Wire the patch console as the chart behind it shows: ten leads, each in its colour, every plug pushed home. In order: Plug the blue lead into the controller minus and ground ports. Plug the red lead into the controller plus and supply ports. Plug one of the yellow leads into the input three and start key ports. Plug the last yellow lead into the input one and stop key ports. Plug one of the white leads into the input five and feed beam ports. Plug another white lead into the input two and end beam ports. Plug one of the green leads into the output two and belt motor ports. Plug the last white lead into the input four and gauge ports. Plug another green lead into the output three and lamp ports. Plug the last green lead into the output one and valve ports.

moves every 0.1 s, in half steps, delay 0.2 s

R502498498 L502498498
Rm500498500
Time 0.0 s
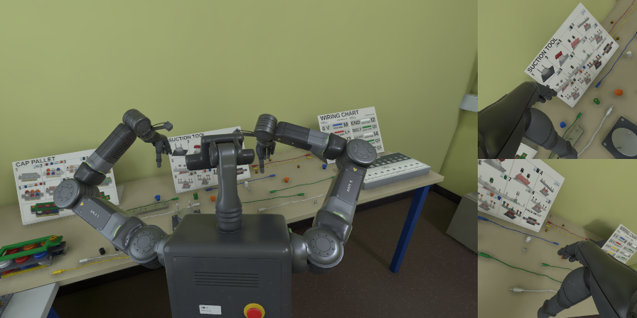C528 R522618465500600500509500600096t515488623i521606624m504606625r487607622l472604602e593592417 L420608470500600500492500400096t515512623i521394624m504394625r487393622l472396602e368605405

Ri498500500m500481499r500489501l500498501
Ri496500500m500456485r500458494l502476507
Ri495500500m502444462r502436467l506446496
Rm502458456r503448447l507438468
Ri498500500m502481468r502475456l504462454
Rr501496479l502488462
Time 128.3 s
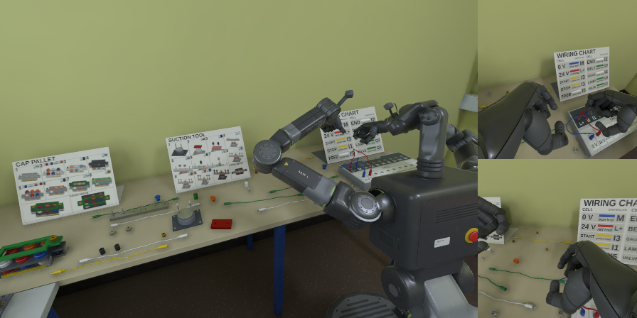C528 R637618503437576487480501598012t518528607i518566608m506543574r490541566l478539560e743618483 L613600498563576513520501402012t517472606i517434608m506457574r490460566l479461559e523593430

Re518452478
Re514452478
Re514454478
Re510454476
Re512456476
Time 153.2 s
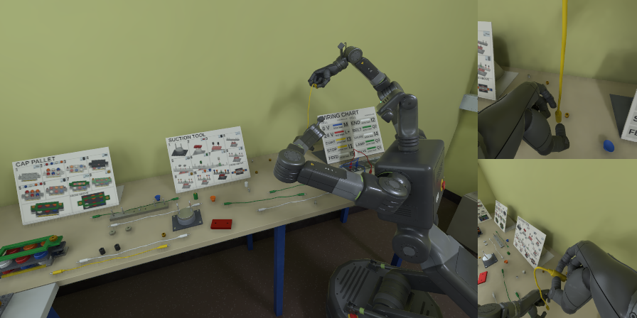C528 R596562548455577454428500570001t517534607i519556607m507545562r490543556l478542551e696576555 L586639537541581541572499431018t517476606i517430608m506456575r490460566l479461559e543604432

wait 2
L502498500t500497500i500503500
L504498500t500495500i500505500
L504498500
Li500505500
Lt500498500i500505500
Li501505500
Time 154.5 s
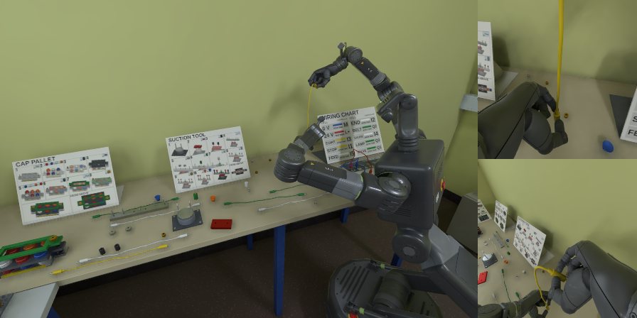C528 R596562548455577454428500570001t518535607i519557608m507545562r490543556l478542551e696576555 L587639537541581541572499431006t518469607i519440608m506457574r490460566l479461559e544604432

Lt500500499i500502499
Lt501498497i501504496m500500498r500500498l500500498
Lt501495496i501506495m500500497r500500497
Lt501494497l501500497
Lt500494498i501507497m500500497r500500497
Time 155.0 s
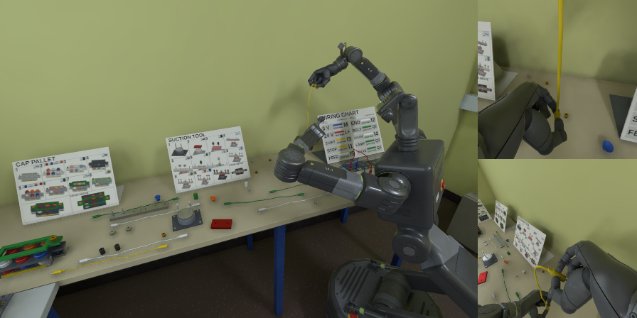C528 R596562548455577454428500570001t518535607i519557608m507545562r490543556l478542551e696576555 L587639537541581541572499431002t518468606i519444608m506457574r490460566l479461559e544604432

Lm500500497r500500497l501499497
Lt500494497m500500497
Lm500500497r500500497l500500498
Lm500500497l500500498
Lm500500497r500500497l500500498
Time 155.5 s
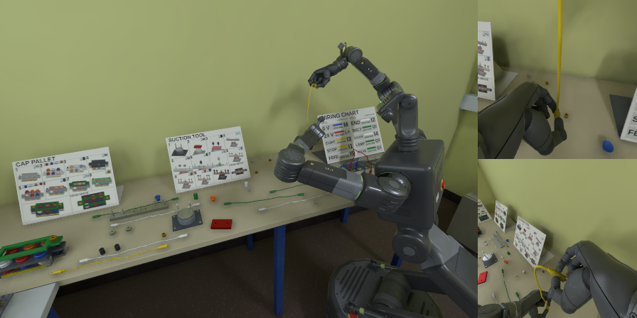C528 R596562548455577454428500570001t518535607i519557608m507545562r490543556l478542551e696576555 L587639537541581541572499431001t518466606i518444608m506456569r491460561l479460555e544604432

R502500498 L500496498
R502518498 L494480492t500495497m500500497r499499498l500499498
R504540500 L488458484i501506497
R504566502e528534522 L480434476t500496498m500499498e500470468
R506582502e534540524 L474418470r500498499l500499499e502464462
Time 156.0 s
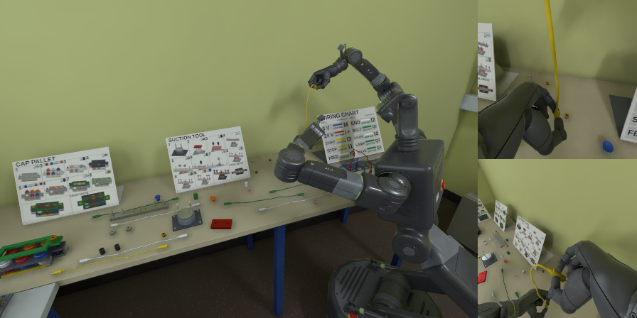C528 R596565548455577454428500570001t518535607i519557608m507545562r490543556l478542551e697577556 L586636536541581541572499431001t518466606i518444608m506456565r490460557l479460552e543603432

R506592502e536544524 L472408468500500502500e504466462
R506592502e532546522 L470410468e506470468
R504592500498498500500e528544518 L474408474498500502500e508466478
R500594498 L478406478496500504500e514464490
R494594492496500502500 L488400484494500508500e522454504
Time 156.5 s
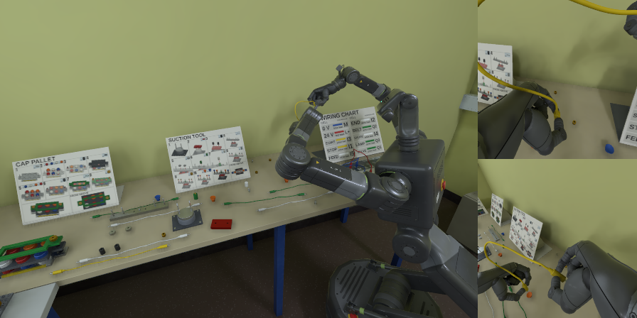C528 R598588549455577454428500570001t518535607i519557608m507545562r490543556l478542551e706587562 L578615529540582542572500431002t518466606i518444608m506456563r490458556l478458551e544595423

R490592486496500504500 L494400490490500510500e528450518
R484588478494500506500 L500398496488500512500e538442530
R480586472494500506500 L506400502486502514500e548436540
R476586468492500506500 L510402508484500514500
R472580468492500508500 L512400510484500516500
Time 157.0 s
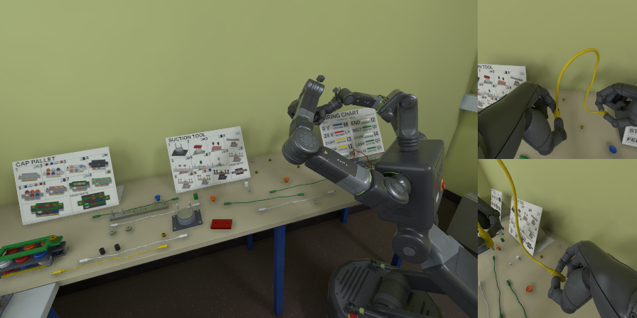C528 R594613546453573451428501569001t518535607i519557608m507545562r490543556l478542551e711598565 L576589527533588535572500431002t518466606i518444608m506456563r490458556l478458551e551582424

R474574470492500508500 L512412510486500514500
R480558474494500506500t500505498 L512428508490500512500
R488532484 L506458502494498508500
R496510492
L498496496500500500500
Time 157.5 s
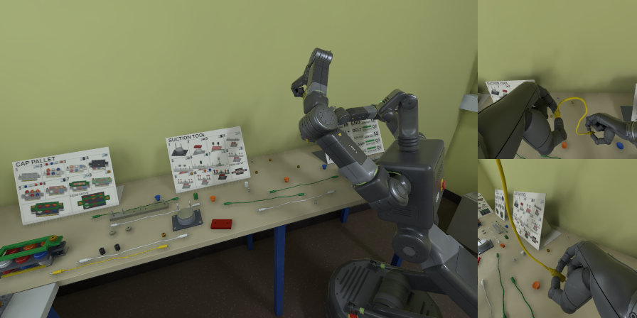C528 R588632539449567446428501569001t518535607i519557608m507545562r490543556l478542551e707605568 L578568529522595523572500430002t518466606i518444608m506456563r490458556l478458551e567568437

hold
hold
hold
hold
hold
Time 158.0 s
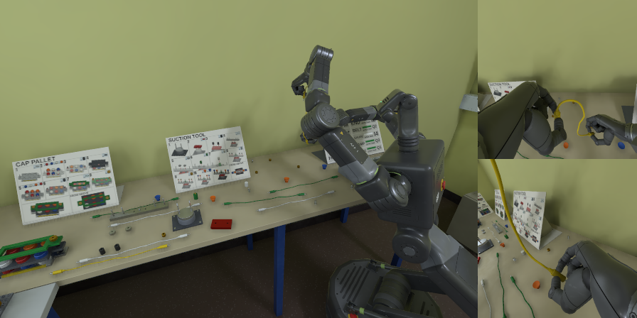C528 R588632539449567446428501569001t518535607i519557608m507545562r490543556l478542551e706606568 L578567529522595523572500431002t518466606i518444608m506456563r490458556l478458551e569567438

R500496496
hold
L500498496
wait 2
Rt500503499i500497499
Rt500501500i500499500
Rt500499500i500501500
Rt500498500i500502500
Rt500498500i500502499
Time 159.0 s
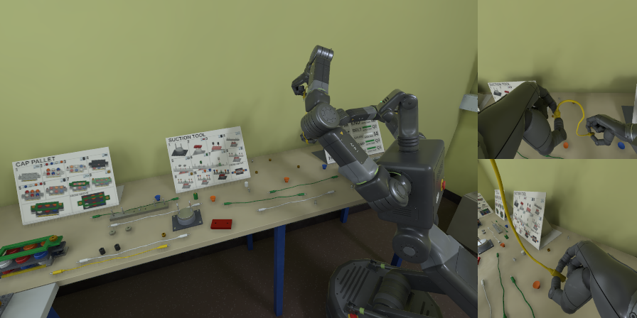C528 R588632539449567446428501569001t518534607i518557608m507545562r490543556l478542551e706606568 L578567529522595523572500431002t518466606i518444608m506456563r490458556l478458551e569567438

Rt500497500i500503500
Rt500493500i499508500m500499503r500499502l500499501
Rt499490500i498511500m500499506r501497504l501497503
Rt499493501m500500507r500498506l501498505
Rt499497500m500500506r500499504l500499503
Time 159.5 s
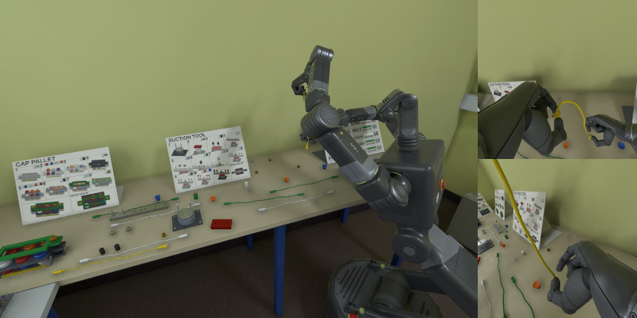C528 R588632539449567446428501569008t518530607i518562608m507544563r490543556l478541551e706606568 L578567529522595523572500431002t518466606i518444608m506456563r490458556l478458551e569567438

Rt500500499m500500506r500500502l500500502
Rr500500502l500500502
hold
Rr500500502 Lt499497498
R500498498r500500502l501500502
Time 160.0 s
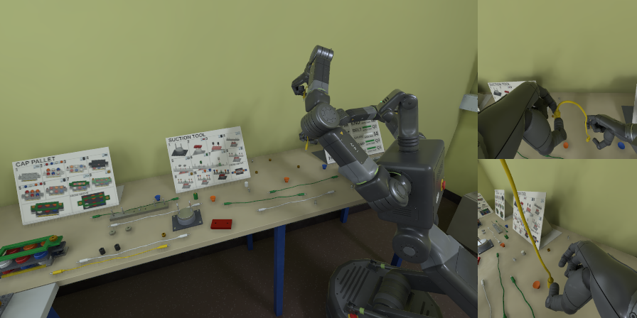C528 R588632539449567446428501569018t517523607i517570608m507544573r490540562l478539556e706606568 L578567529522595523572500431002t518466606i518444608m506456563r490458556l478458551e569567438

R502502500r500500502
R504510502r500500502
R506518504502500500500l500500501
R506524504
R506528504502500498500
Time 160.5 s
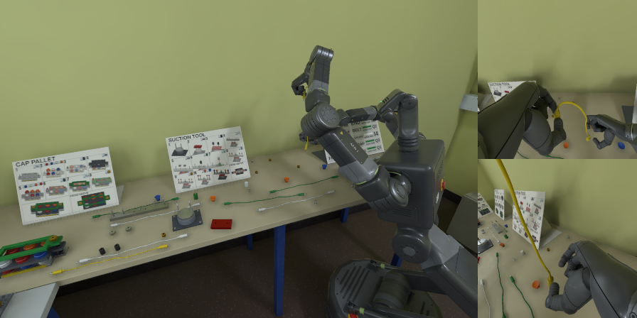C528 R588633539449567446428501569019t517523606i517570608m507544574r490540565l479539559e707606568 L578567529522595523572500431001t517466606i518443608m506456563r490458556l478458551e569567438

R504524502e500502500
R502512500
hold
hold
hold
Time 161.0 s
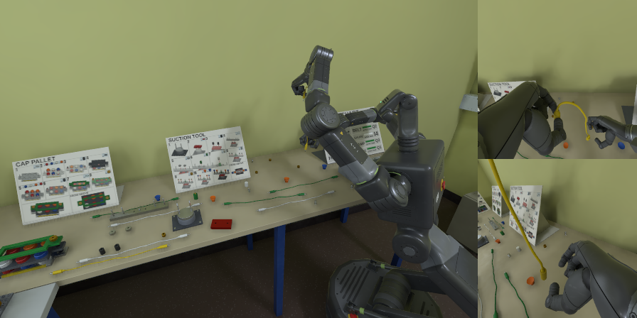C528 R589639541449568447428501569019t517523606i517570608m507544574r490540566l479539559e708608568 L578567529522595523572500431001t517466606i518443608m506456563r490458556l478458551e569567438

R500494492498500502500
R498492486
R494492482498502502500
R492490480
R488492480498500500500
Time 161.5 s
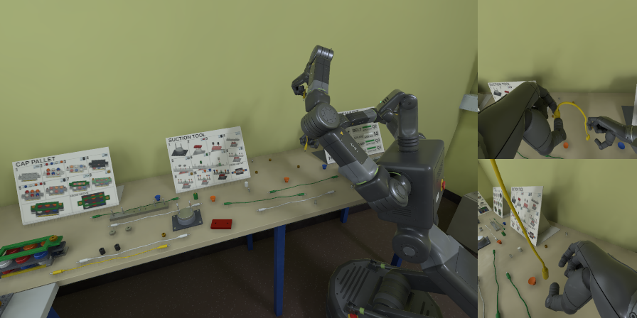C528 R589639540449567446428501569019t517523606i517570608m507544574r490540566l479539559e708608569 L578567529522595523572500431001t517466606i518443608m506456563r490458556l478458551e569567438

R488492482
R492494488
hold
hold
hold
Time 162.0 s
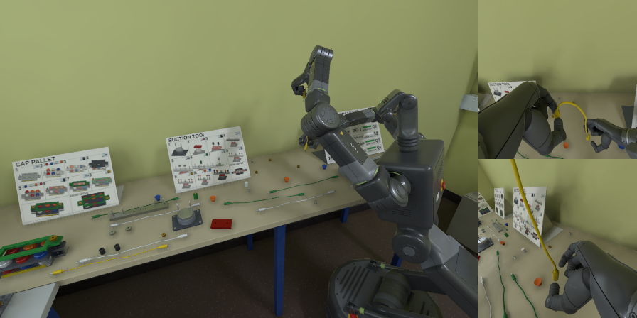C528 R586637536448566446428501570019t517523606i517570608m507544574r490540566l479539559e704607569 L578567529522595523572500431001t517466606i518443608m506456563r490458556l478458551e569567438

R498498496t500505500i500495500
R496498494
Ri500495500
Ri500495500
Rt500501500i500495500
Rt500502500i500495500
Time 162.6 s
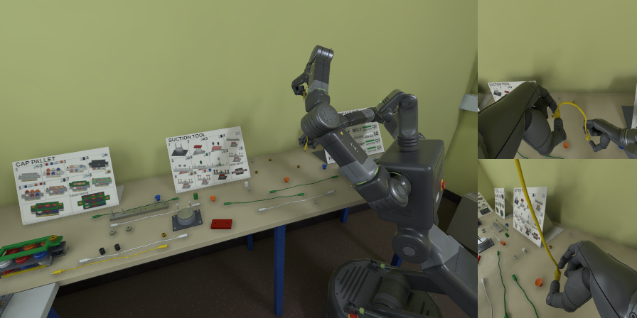C528 R586637536448566446428501570012t517528606i517566608m507544574r490540566l479539559e704607569 L578567529522595523572500431001t517466606i518443608m506456563r490458556l478458551e569567438

Rt501503500i501495500 Lt501497499
Rt501504500i501495500
Rt500504500i501495500
Rt500504500i501495500
Rt500499499i500499499
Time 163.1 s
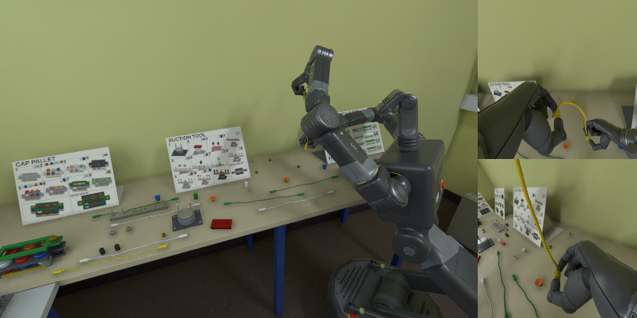C528 R586637536448566446428501570005t518531606i518558608m507544574r490540566l479539559e704607569 L578567529522595523572500431002t518466607i518444608m506456563r490458556l478458551e569567438

Rt500502498i500497497m500500499r500500499l500500499
Rt501505497i501495496m500500497r500500497l501500497
Rt501507497i501494497
Ri501493497m500500497r500500497
Rt500506497m500500497r500500497l501500497
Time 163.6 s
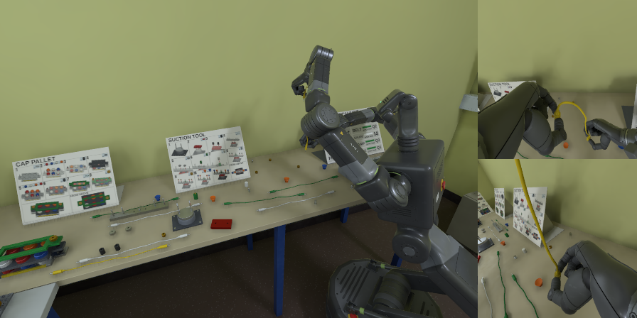C528 R586637536448566446428501570002t518533606i519556607m507544573r490540565l479539558e704607569 L578567529522595523572500431002t518466607i518444608m506456563r490458556l478458551e569567438

Rm500500497
Ri502492496m500500497r500500497
Rm500500497r500500497l500500498
R502496496 L500500494
R510486496502500498500t500505497i501493496m500500497r500501497l500501498 L496514482506500496500
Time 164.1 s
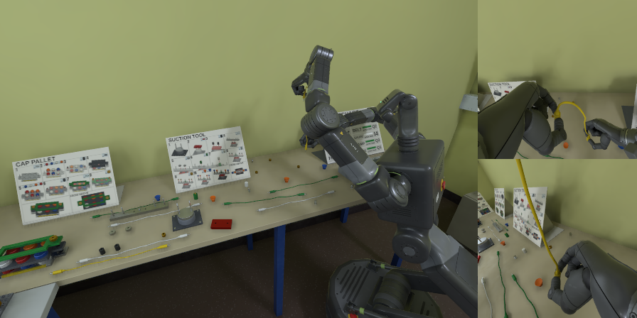C528 R586637536448566446428501570001t518534606i519556608m507544568r490540561l480539554e704607569 L578567529522595523572500431002t518466607i518444608m506456563r490458556l478458551e569567438

R518474496506500496500i500494497 L490532466510500492500
R526464494508500496500t500504498m500501498l500501499 L482550448514500486500e433540426
R532456492508500494500m500501498r499501499l500501499 L480560438518500482500
R530452486508500492500 L486568438520500482500
R524452478508498492500r499501499l500501499 L492574444520500482500
